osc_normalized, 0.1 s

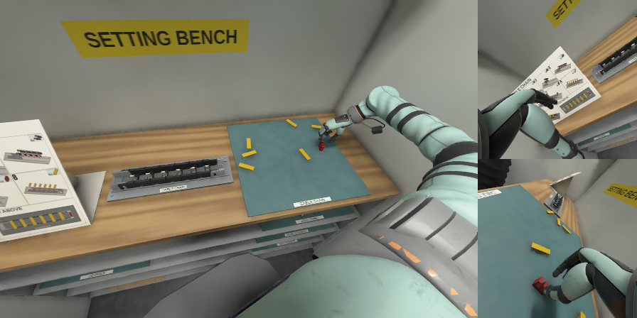R 363 -589 59, 0 0 -100, 60 80 0, 11, tips 13 23 105, 13 56 105, 5 37 63. L 322 339 265, -1 0 -100, -100 -1 1, 81, tips 13 10 103, 18 -89 104, 3 -90 105. Base. Head -29 47. Camera 105 -39 542, 53 -33 -78, -48 -87 4

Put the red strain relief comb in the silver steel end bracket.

[0.001, -0.001, -0.053, 0.000, 0.000, 0.000, 0.63, 0.000, 0.000, 0.000, 0.000, 0.000, 0.000, 0.000, 0.000, 0.000, 0.000, 0.000, 0.000, 0.000, 0.000, 0.000, -1.00, 0.000, 0.000, 0.000, 0.000, 0.000, 0.000, 0.000, 0.000, 0.000, 0.000, 0.000, 0.000, 0.000, 0.000]
